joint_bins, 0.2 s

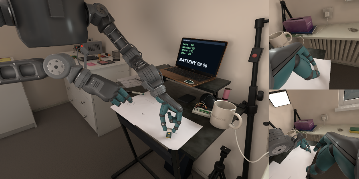R joints 51 32 -67 99 -131 40 -110, 556 52 171, -11 69 -71, 99 15 0, 33, tips 15 13 125, 15 80 126, 6 43 74, -10 40 67. L joints 34 23 -40 79 9 -63 79, 679 180 43, 21 -30 -93, -82 -58 1, 7, tips 15 -31 125, 15 -63 126, 6 -43 74, -10 -40 67. Torso joints 495. Camera 940 -208 413, -70 58 -42, 63 77 0

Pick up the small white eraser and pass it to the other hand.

128 128 128 128 128 128 128 89 128 128 128 128 128 128 128 128 128 128 128 128 128 128 128 128 128 128 128 0 129 126 127 129 130 127 128 128 127 128 128 127 128
